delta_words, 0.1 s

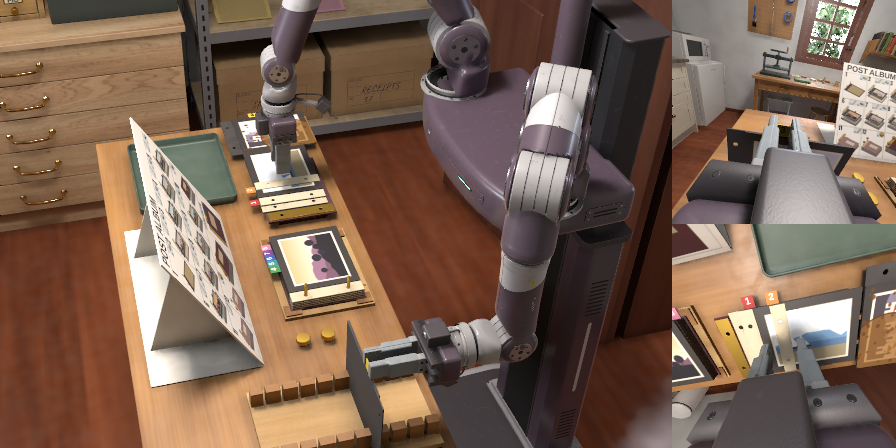R -94 1186 1664, 0 100 0, -26 0 97, 36. L 75 1107 1037, -96 0 -26, -26 0 96, 18. Base. Camera 2129, 1 63 78, 100 -2 0

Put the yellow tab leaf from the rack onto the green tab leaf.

R right 0 L right 1 up 3 near 1 tipaway 0 close 18 B500500500
